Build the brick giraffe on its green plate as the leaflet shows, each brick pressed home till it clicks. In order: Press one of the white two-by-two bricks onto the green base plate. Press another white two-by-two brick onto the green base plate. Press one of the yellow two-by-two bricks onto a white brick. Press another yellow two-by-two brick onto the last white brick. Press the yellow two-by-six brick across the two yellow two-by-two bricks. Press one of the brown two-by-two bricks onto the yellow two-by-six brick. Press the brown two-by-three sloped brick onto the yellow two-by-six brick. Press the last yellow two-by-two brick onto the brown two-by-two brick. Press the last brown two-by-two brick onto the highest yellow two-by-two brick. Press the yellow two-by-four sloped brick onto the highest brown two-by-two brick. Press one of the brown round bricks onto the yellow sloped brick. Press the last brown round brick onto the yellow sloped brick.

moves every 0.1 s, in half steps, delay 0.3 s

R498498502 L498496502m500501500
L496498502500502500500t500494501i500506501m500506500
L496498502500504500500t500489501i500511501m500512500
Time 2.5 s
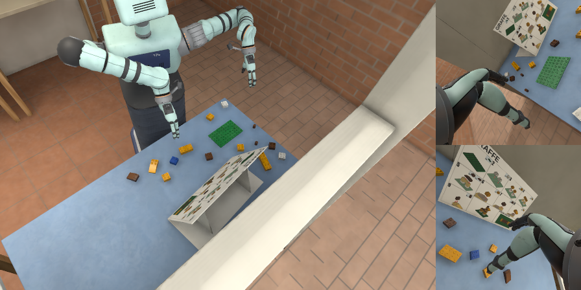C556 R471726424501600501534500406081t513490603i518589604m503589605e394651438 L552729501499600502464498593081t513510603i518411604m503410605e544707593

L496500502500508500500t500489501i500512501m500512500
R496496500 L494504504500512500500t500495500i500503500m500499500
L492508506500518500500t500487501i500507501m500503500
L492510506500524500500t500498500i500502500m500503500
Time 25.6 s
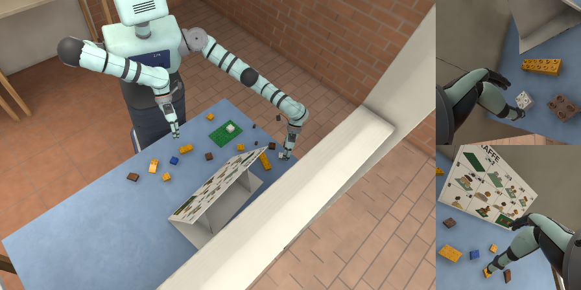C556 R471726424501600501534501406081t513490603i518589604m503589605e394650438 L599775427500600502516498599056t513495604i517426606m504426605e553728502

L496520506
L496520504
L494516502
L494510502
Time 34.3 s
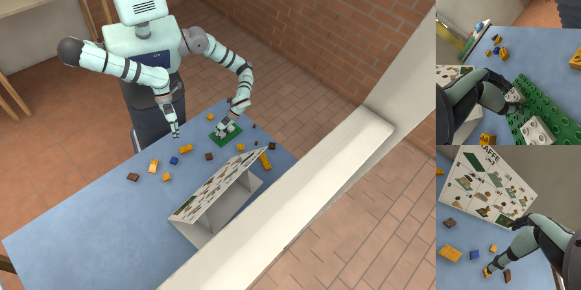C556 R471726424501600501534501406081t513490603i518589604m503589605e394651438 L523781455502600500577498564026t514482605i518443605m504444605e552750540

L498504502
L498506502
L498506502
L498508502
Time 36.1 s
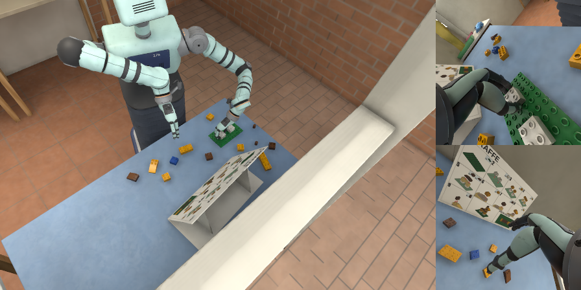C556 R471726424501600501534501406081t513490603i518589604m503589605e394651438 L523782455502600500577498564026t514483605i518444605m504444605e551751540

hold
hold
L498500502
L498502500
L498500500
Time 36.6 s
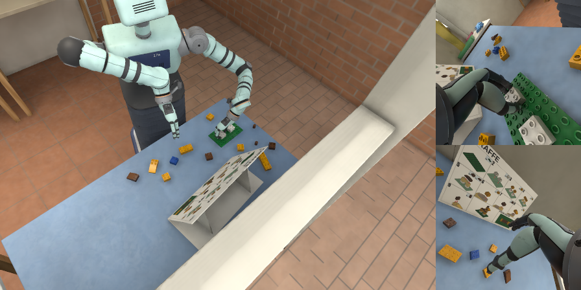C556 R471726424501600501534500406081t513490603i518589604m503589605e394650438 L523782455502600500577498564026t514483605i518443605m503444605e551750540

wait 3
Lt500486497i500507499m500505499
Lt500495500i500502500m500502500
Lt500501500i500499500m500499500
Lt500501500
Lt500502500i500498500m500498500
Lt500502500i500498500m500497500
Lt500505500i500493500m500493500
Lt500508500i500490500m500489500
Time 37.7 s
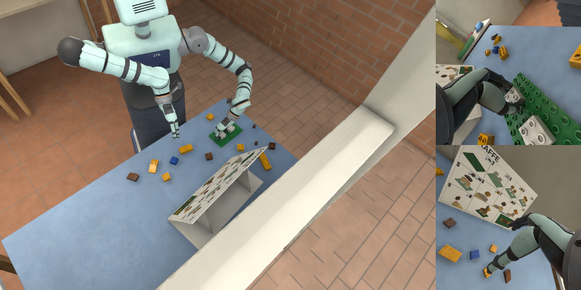C556 R471726424501600501534501406081t513490603i518589604m503589605e394651438 L524782454502600501577498564030t514485605i518441606m503442605e551751540

Lt499505500
hold
hold
hold
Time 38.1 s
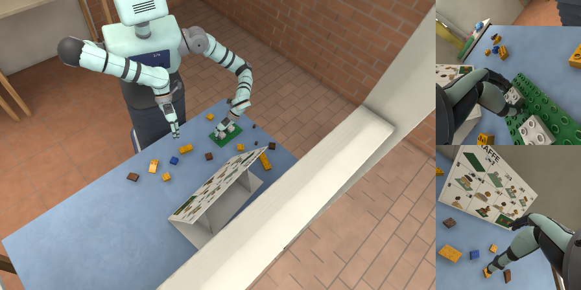C556 R471726424501600501534501406081t513490603i518589604m503589605e394650438 L524782455502600501577498564046t513491605i518432606m503432605e551751540

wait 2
L498496502
L498490502
L498482502
L498470502
L498456502
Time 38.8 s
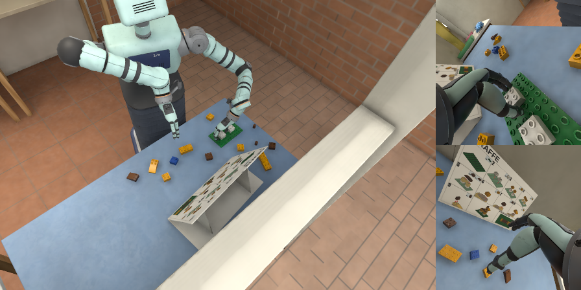C556 R471726424501600501534501406081t513490603i518589604m503589605e394650438 L524782455502600501577498564048t513492605i518431606m503431605e551750540

L496446502500504500500
L494446506500508500500
L491460514500516500500
L489478522500526500500e504490496
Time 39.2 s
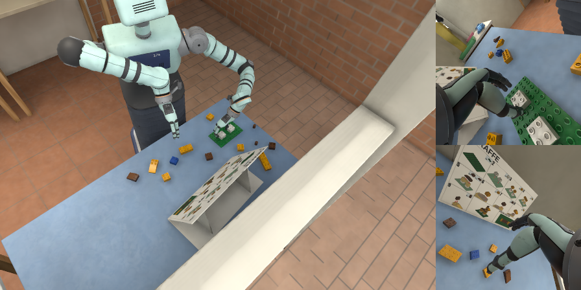C556 R471726424501600501534501406081t513490603i518589604m503589605e394650438 L523773455502600500577498563048t513492605i518431606m503431605e555745539

L487490525500532500500
L487494525502532500500
L487496525502532500500
L485496527500534500500
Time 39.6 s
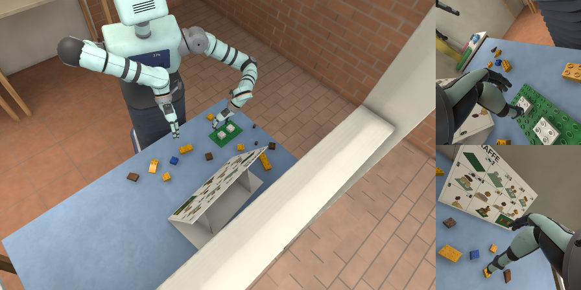C556 R471726424501600501534501406081t513490603i518589604m503589605e394650438 L521768459503600500587498549048t513492605i518431606m503431605e556741538

L487496527500534500500
L487496527502534500500
L487496527502534500500
L487496527502532500500e502500492
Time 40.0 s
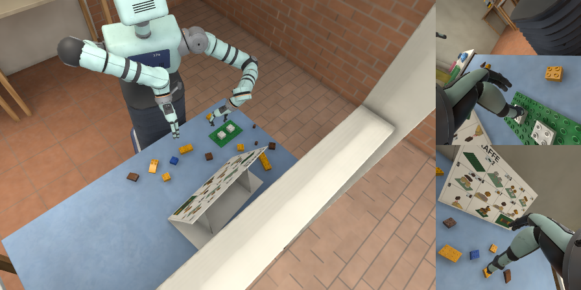C556 R471726424501600501534501406081t513490603i518589604m503589605e394650438 L519768464503600499597498525048t513492605i518431606m503431605e558739538

L487496527502532500500
L487496527500534500500
L485496527500534500500
L485496527502532500500
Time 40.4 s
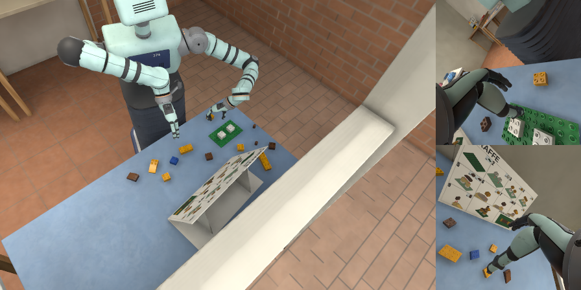C556 R471726424501600501534501406081t513490603i518589604m503589605e394651438 L516768471502600499600498500048t513492605i518431606m503431605e558738537

L485496527502532500500
L487498527502534500500
L487498527500534500500
L485496527500532500500
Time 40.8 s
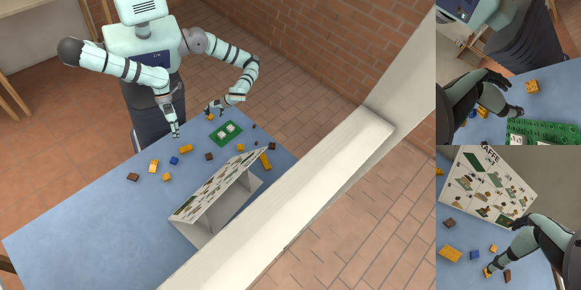C556 R471726424501600501534500406081t513490603i518589604m503589605e394651438 L513768477502600499597498474048t513492605i518431606m503431605e559736536

L485496527502532500500
L487500525502532500500
L489514520500524500500e492514492
L491530514500516500500
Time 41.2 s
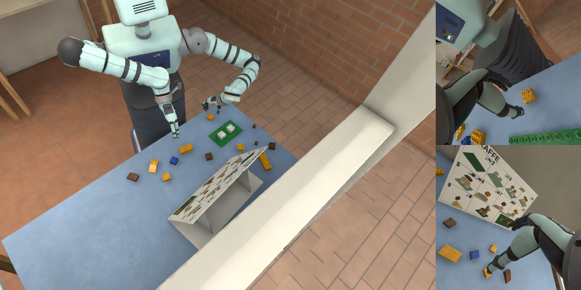C556 R471726424501600501534501406081t513490603i518589604m503589605e394651438 L510768483502600499587498451048t513492605i518431606m503431605e560734534

L496538508
L498538502
L498528502
L498514500
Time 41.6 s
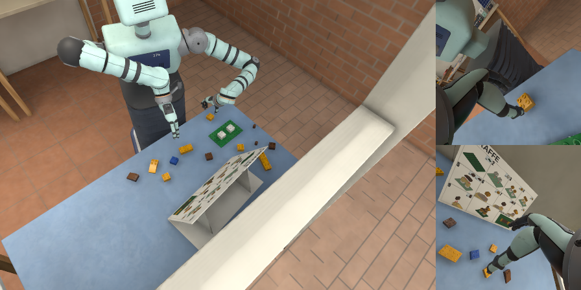C556 R471726424501600501534501406081t513490603i518589604m503589605e394650438 L509774486501600499579498439048t513492605i518431606m503431605e558738534

L498504500
L498500502
hold
hold
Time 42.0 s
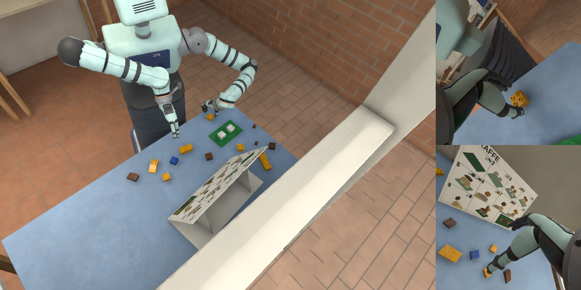C556 R471726424501600501534501406081t513490603i518589604m503589605e394650438 L509778486501600499580498439048t513492605i518431606m503431605e557741534

L498498500
L498502500
L498508500
L498512502
L498512502
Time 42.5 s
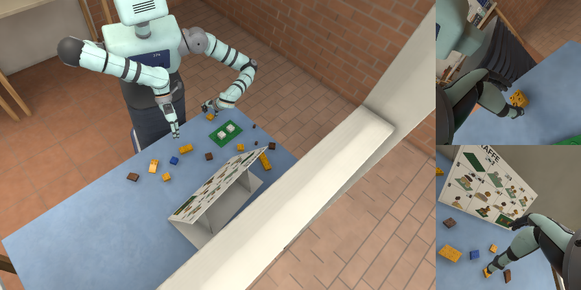C556 R471726424501600501534501406081t513490603i518589604m503589605e394650438 L509779486502600499580498440048t513492605i518431606m503431605e556742534

L498512500
L498510500
L498504500
hold
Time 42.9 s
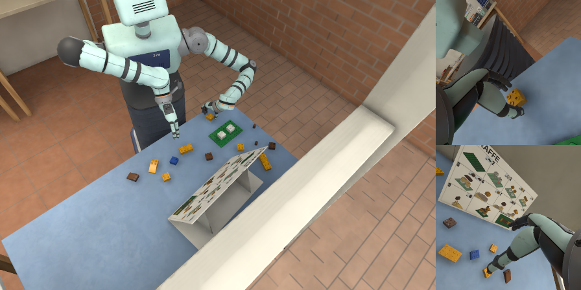C556 R471726424501600501534501406081t513490603i518589604m503589605e394650438 L509782486501600499580498440048t513492605i518431606m503431605e555744535

L498498502
hold
hold
Lt500498500i500503500m500503500
Lt500496500i500505500m500505500
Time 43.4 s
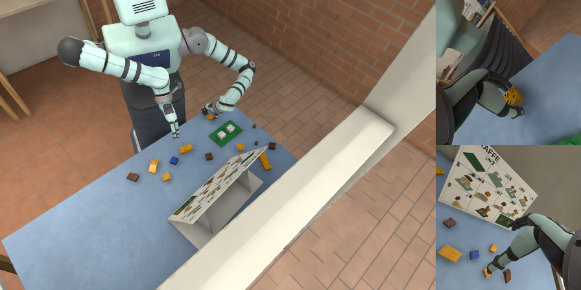C556 R471726424501600501534501406081t513490603i518589604m503589605e394650438 L509784485502600499580498440048t513492605i518431606m503431605e555744535

Lm500505500
Lt500496500i500505500m500505500
Lt500496500i500506500m500505500
Lt500495500i500506500m500505500
Lt500496500i500506500m500505500
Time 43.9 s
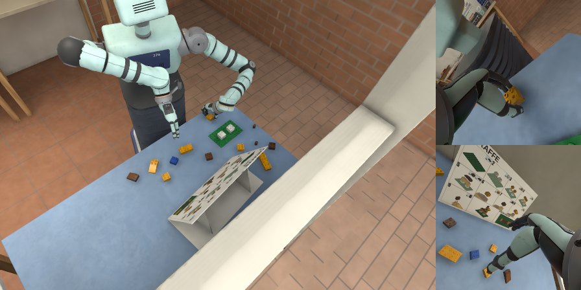C556 R471726424501600501534501406081t513490603i518589604m503589605e394650438 L509784485502600499580498440040t513488605i518436606m503436605e555744535

Lt500495500i500506500m500505500
Lt500498500i500506500m500505500
Lt500498499i500502499m500501499
Lt500491498i499505498m500502499
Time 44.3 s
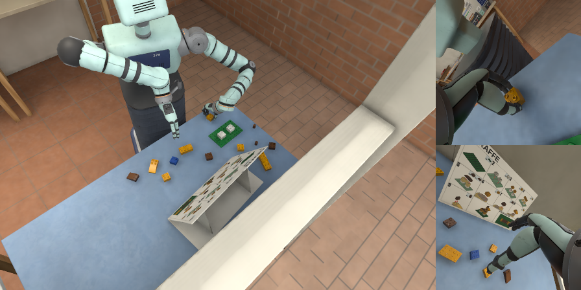C556 R471726424501600501534501406081t513490603i518589604m503589605e394650438 L509784485502600499580498440030t513484605i518443606m503442606e555744535

Lt501484496i499508497m500503498
Lt501481496i499511497m500505499
Lm500505498
Li500512497
Lm500506498
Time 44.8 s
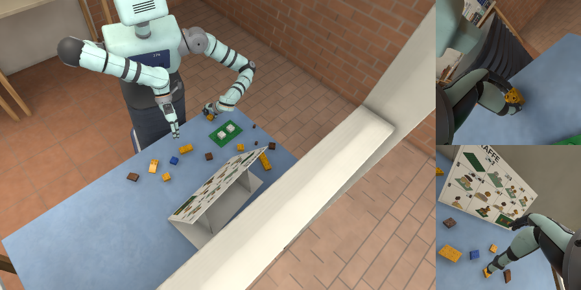C556 R471726424501600501534501406081t513490603i518589604m503589605e394650438 L509784485502600499580498440027t513483604i517444605m503443605e555744535

hold
hold
L498490500
L498482502e502498496
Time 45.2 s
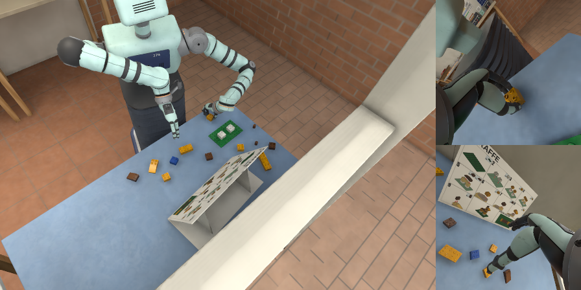C556 R471726424501600501534501406081t513490603i518589604m503589605e394650438 L509784485502600499580498440027t513483604i518444606m503443605e555744535

L498470502
L498460502
L498448500500498500500
L500442498500494500500
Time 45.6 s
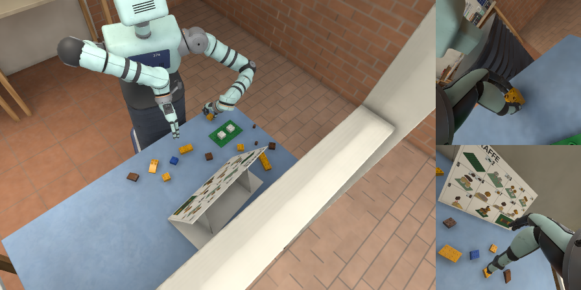C556 R471726424501600501534501406081t513490603i518589604m503589605e394651438 L509781486502600499580498439027t513483604i518444606m503443605e556743535

L506456494500486500500
L512476490500478500500
L517488487500472500500
L519494485500468500500e497506518
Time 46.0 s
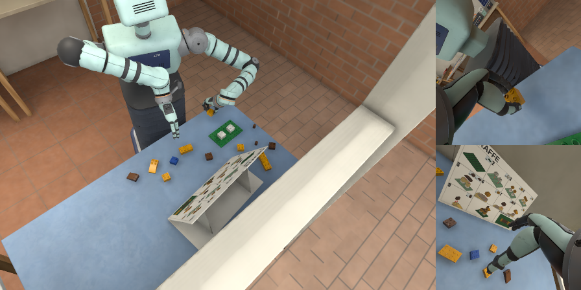C556 R471726424501600501534501406081t513490603i518589604m503589605e394651438 L509771485502600499582498442027t513483604i518444606m503443605e559735534

L521496485500468500500
L519498487500468500500
L519498485498468500500
L519496483498468500500
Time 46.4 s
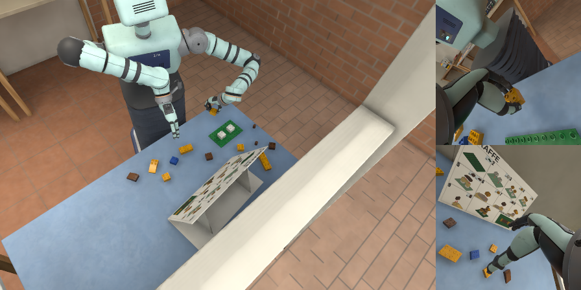C556 R471726424501600501534501406081t513490603i518589604m503589605e394650438 L514769482502600499592498462027t513483604i518444606m503443605e560735538

L519496485500468498500
L519498485500468498500
L519496485498468500500e495510514
L519496487498468500500
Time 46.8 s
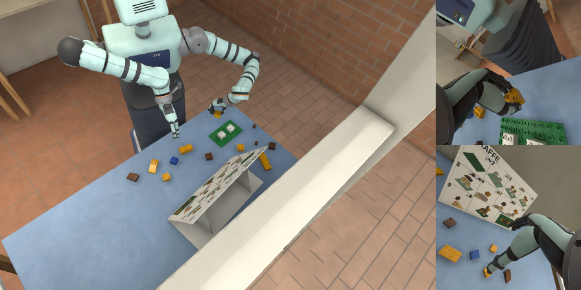C556 R471726424501600501534501406081t513490603i518589604m503589605e394650438 L518769478502600499599498486027t513483604i518444606m503443605e559735542

L521498487500468500500
L521498487500468498500
L519496485498468498500
L517496485498468500500
